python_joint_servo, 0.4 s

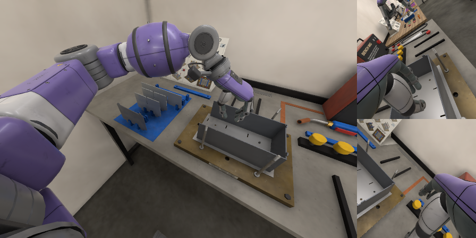R joints 107 67 -46 118 81 -88 29, 490 -251 251, 0 0 -100, 95 30 0, 72, tips 15 -12 123, 16 105 124, 6 44 74, -10 40 66. L joints 116 46 -78 106 104 -60 -22, 492 43 165, 2 -9 -100, -18 98 -9, 21, tips 15 -29 124, 21 -65 125, 4 -65 125, -13 -65 121. Torso joints 372. Base. Camera 173 42 431, 60 36 -71, 52 -85 0
right.servo_j([1.859, 1.172, -0.802, 2.058, 1.408, -1.535, 0.510])
right.gripper.move(0.072)
right.move_thumb(0.015, -0.012, 0.123)
right.move_index(0.016, 0.105, 0.124)
right.move_middle(0.006, 0.044, 0.074)
right.move_ring(-0.010, 0.040, 0.066)
left.servo_j([2.032, 0.794, -1.355, 1.843, 1.822, -1.049, -0.393])
left.gripper.move(0.021)
left.move_thumb(0.015, -0.029, 0.124)
left.move_index(0.021, -0.065, 0.125)
left.move_middle(0.004, -0.065, 0.125)
left.move_ring(-0.013, -0.065, 0.121)
torso.move(0.372)
base.move(0.000, 0.000, 0.000)

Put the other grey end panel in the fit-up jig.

right.servo_j([1.851, 1.174, -0.806, 2.061, 1.403, -1.529, 0.511])
right.gripper.move(0.071)
right.move_thumb(0.016, -0.011, 0.123)
left.servo_j([2.009, 1.162, -1.345, 2.090, 1.728, -0.996, -0.185])
left.move_ring(-0.012, -0.065, 0.122)
torso.move(0.375)
